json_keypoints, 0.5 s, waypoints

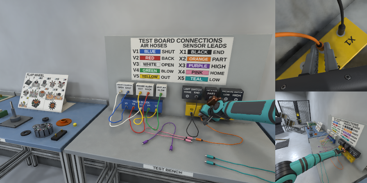R 870 200 67, 78 27 -56, 8 84 53, 13. Base. Camera -131 469 563, 94 14 -33, 14 -99 -1
{"arm": {"points": [775.6, 167.8, 134.4, 868.3, 186.5, 58.7, 871.0, 214.2, 76.0]}, "base": [0.0, 0.0, 0.000]}

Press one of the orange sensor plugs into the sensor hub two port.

{"arm": {"points": [784.3, 166.4, 135.6, 876.8, 191.3, 62.6, 878.4, 208.2, 73.2]}, "base": [0.0, -1.0, 0.000]}
